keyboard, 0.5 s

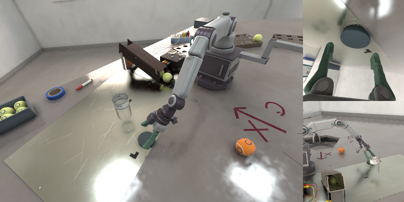R -60 520 343, -58 81 -6, 10 0 -100, 100. Camera 1288, -4 68 73, 100 6 0

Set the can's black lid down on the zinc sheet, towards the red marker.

> a3 f26 w1
